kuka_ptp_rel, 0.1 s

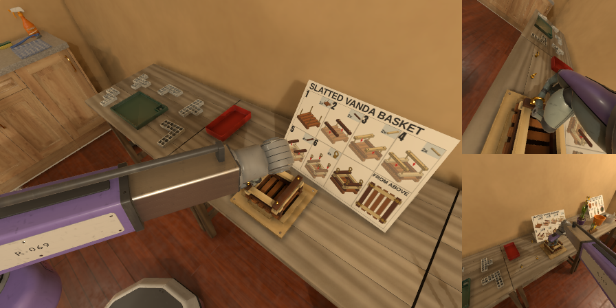R joints 35 81 177 36 -88 -103, 615 -269 889, 0 0 -100, 44 90 0, 0, tips 18 41 103, 20 51 101, 7 33 73, -8 29 66, -17 31 58. Torso joints 697. Base. Camera 262 -527 1485, 51 45 -73, 54 -83 -14

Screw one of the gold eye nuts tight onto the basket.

PTP_REL {A1 -0.06, A2 -0.21, A3 0.7, A4 0.01, A5 0.20, A6 -0.08}
